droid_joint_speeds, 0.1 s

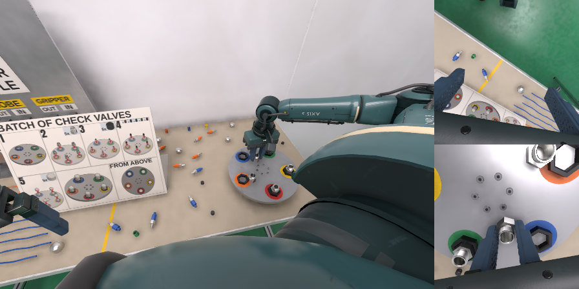R joints 53 83 -72 114 -101 75 -131, 355 -402 65, 0 0 -100, 30 95 0, 24. L joints 103 51 -83 132 -73 97 -97, 312 164 266, 0 0 -100, 0 100 0, 110. Torso joints 458. Base. Head -34 45. Camera 97 -46 538, 59 -40 -70, -56 -83 0

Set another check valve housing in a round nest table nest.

[0.06, 0.04, 0.06, 0.05, 0.06, 0.10, 0.00, 0.84, 0.00, 0.01, 0.00, 0.00, 0.00, 0.00, 0.00, 0.00, 0.000, 0.000, 0.000, 0.00, 0.00, 0.00]
